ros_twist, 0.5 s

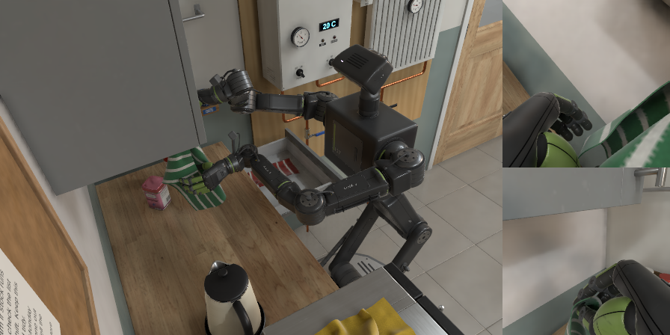R 611 -175 1376, 70 11 -71, 43 -85 29, 0, tips 18 51 120, 25 58 126, 4 49 123, -13 49 122, -28 51 109. L 636 -154 1186, 79 -59 -15, -60 -80 -1, 46, tips 15 -16 125, 21 -77 125, 4 -78 125, -13 -78 122, -27 -80 109. Base. Camera 803 876 2002, -28 -73 -62, -90 43 -9

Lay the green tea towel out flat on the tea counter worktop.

right_twist: {linear: {x: 0.000, y: 0.000, z: 0.000}, angular: {x: 0.00, y: 0.00, z: 0.00}}
right_gripper: {position: 0.000}
right_thumb: {thumb_x: 0.000, thumb_y: 0.000, thumb_z: 0.000}
right_index: {index_x: 0.000, index_y: 0.000, index_z: 0.000}
right_middle: {middle_x: 0.000, middle_y: 0.000, middle_z: 0.000}
right_ring: {ring_x: 0.000, ring_y: 0.000, ring_z: 0.000}
right_little: {little_x: 0.000, little_y: 0.000, little_z: 0.000}
left_twist: {linear: {x: -0.001, y: -0.001, z: 0.012}, angular: {x: 0.00, y: 0.00, z: 0.00}}
left_gripper: {position: 0.047}
left_thumb: {thumb_x: 0.000, thumb_y: 0.000, thumb_z: 0.000}
left_index: {index_x: 0.000, index_y: 0.000, index_z: 0.000}
left_middle: {middle_x: 0.000, middle_y: 0.000, middle_z: 0.000}
left_ring: {ring_x: 0.000, ring_y: 0.000, ring_z: 0.000}
left_little: {little_x: 0.000, little_y: 0.000, little_z: 0.000}
cmd_vel: {linear: {x: 0.000, y: 0.000}, angular: {z: 0.000}}
